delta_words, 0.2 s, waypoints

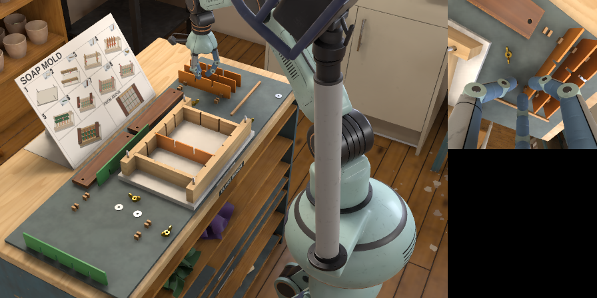R -57 1054 1562, -1 100 -1, 48 1 88, 21, tips 0 -18 146, 16 10 146, -16 10 146. Base. Camera 1168, 1 66 75, 100 -1 0

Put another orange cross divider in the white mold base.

R right 4 down 13 away 39 tipaway 1 open 1t500500500i500500500m500500500
